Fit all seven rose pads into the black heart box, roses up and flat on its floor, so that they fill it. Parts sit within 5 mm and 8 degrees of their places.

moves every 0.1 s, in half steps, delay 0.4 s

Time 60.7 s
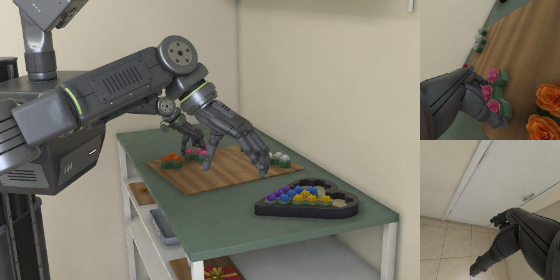C517 R507575460500600500597500476080t513490603i518589604m503589605r489590602l476588586e426548420 L481642696501598518400500505046t513501605i513421607m505463554r492466549l482467544e392584660

L554450439500520500500e528488514
L559462430500522500500
L562472427499524499500
L563480425499524499500
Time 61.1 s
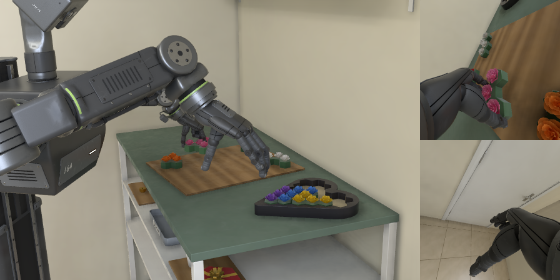C517 R507575460500600500597500476080t513490603i518589604m503589605r489590602l476588586e426548420 L483632694501598518400500509045t513501605i513422607m505462553r492466548l482466543e393580661

L565488424499526499500
L565494424500526500500
L563496425500526500500e560498513
L563496425500524500500
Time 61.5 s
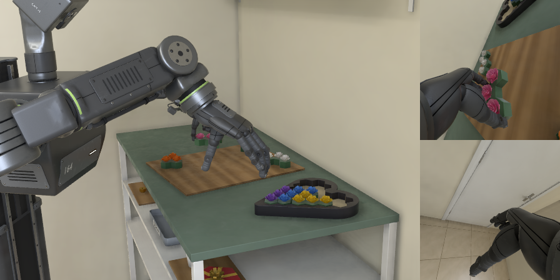C517 R507575460500600500597500476080t513490603i518589604m503589605r489590602l476588586e426549420 L494626682503598518402500522045t513501605i513422607m505462553r492466548l482466543e400578664

L563496425499524499500
L565498427499526499500
L565498427499526499500
L566498425500526500500
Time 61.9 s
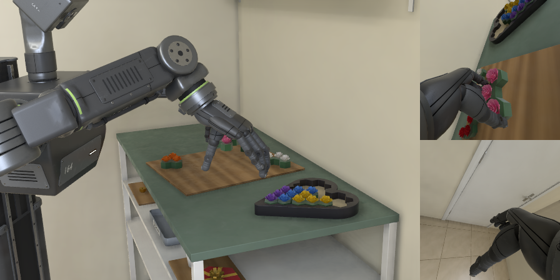C517 R507575460500600500597500476080t513490603i518589604m503589605r489590602l476588586e426549420 L504625671505598517406499534045t513501605i513422607m505462553r492466548l482466543e407577666

L566496422501524499500
L566498422501524499500
L566498422500526497500
L566498422499526499500
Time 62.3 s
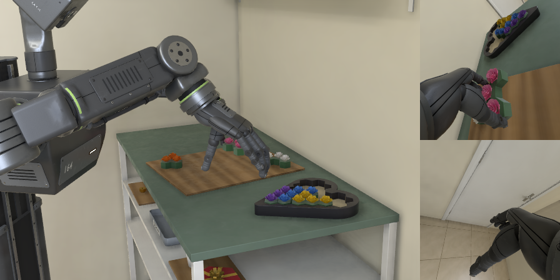C517 R507575460500600500597500476080t513490603i518589604m503589605r489590602l476588586e426548420 L516625659508598515412499548045t513501605i513422607m505462553r492466548l482466543e419575668

L566498425499526499500
L566498425500524500500
L563498425500524500500
L562498424501524499500
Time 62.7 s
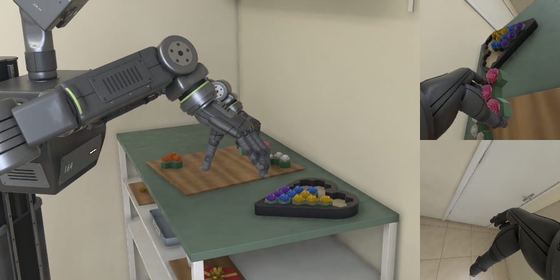C517 R507575460500600500597500476080t513490603i518589604m503589605r489590602l476588586e426548420 L530625644511598514421499562045t513501605i513422607m505462553r492466548l482466543e438571667

L563496425500526497500
L565496427500526497500e588480452
L565496427499526499500
L563500425500524500500
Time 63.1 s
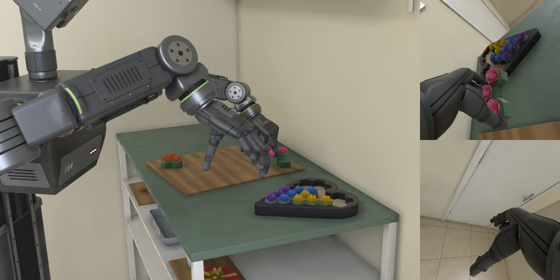C517 R507575460500600500597500476080t513490603i518589604m503589605r489590602l476588586e426548420 L541625631512599512432499573045t513501605i513422607m505462553r492466548l482466543e453567662

L563502425500524500500
L565504424501524499500
Re501502501 L566506425500524497500e581508420
L562512430500524497500
